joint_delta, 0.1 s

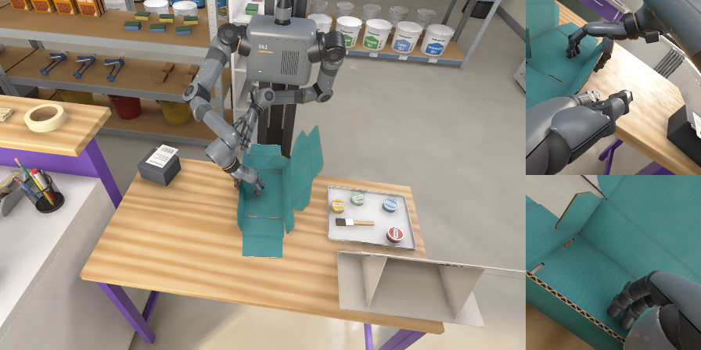R joints 49 30 -40 77 81 -78 -55, 607 -55 820, 1 -3 -100, -6 100 -3, 57, tips 17 10 123, 27 85 124, 6 82 124, -15 78 121. L joints -22 6 -70 116 -54 -46 127, 329 -174 870, 30 -87 -39, -89 -40 21, 46, tips 71 -88 86, 33 -144 96, 6 -157 97, -22 -147 93. Torso joints 612. Base. Camera 1391 76 1752, -68 -6 -73, -13 99 3

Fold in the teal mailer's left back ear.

R500499495496495501500499t500500500i500499500m500500500r500500500 L528461519466523490485501i500499498m500500500r500500500 B500500500
